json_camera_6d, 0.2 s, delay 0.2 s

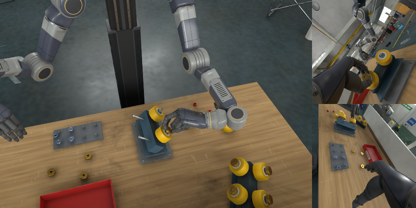R -514 80 875, 1 65 76, 86 38 -33, 96, tips 15 -12 123, 21 106 124, 4 106 125, -13 107 122, -28 104 102. L 50 91 900, -69 59 42, 72 62 30, 17, tips 23 -29 124, 28 -59 125, 10 -63 125, -10 -43 56, -22 -42 51. Base. Camera 870, 0 -65 -76
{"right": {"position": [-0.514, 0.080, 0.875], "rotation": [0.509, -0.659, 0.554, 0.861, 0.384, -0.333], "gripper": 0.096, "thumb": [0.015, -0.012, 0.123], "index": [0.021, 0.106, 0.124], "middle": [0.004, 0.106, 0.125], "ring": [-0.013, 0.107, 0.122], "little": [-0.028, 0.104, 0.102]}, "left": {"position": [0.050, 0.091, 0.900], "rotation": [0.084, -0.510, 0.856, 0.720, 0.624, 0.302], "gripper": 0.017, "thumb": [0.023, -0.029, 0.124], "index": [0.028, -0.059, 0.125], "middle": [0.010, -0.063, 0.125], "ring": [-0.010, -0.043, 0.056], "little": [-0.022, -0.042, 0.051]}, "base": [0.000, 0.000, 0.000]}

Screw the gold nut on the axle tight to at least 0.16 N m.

{"right": {"position": [-0.514, 0.081, 0.875], "rotation": [0.508, -0.659, 0.554, 0.861, 0.385, -0.332], "gripper": 0.096, "thumb": [0.015, -0.012, 0.123], "index": [0.021, 0.106, 0.124], "middle": [0.004, 0.106, 0.125], "ring": [-0.013, 0.107, 0.122], "little": [-0.028, 0.104, 0.102]}, "left": {"position": [0.051, 0.092, 0.901], "rotation": [0.120, -0.471, 0.874, 0.715, 0.651, 0.253], "gripper": 0.000, "thumb": [0.019, -0.071, 0.102], "index": [0.020, -0.040, 0.117], "middle": [0.005, -0.042, 0.114], "ring": [-0.011, -0.043, 0.056], "little": [-0.021, -0.041, 0.051]}, "base": [0.000, 0.000, 0.001]}
